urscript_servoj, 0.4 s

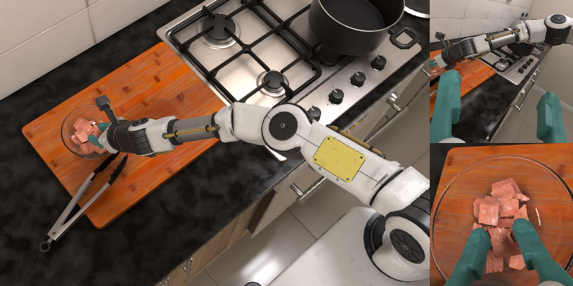R joints 3 102 58 48 52 -24 67, 674 43 79, 68 22 -69, 31 -95 0, 22. L joints 85 38 26 127 -131 -85 -151, 309 279 350, 46 -89 -7, -88 -46 9, 72. Torso joints 906. Camera 152 255 1138, 28 -35 -89, -65 -75 9
servoj([0.0583, 1.7798, 1.0101, 0.8309, 0.9072, -0.4139, 1.1762]) # right
rq_move(176) # right
servoj([1.4814, 0.6589, 0.4545, 2.2161, -2.2849, -1.4877, -2.6384]) # left
rq_move(0) # left
set_torso([0.906])

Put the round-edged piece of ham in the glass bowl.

servoj([0.0048, 1.8342, 1.0075, 0.7220, 0.9367, -0.3786, 1.1476]) # right
rq_move(95) # right
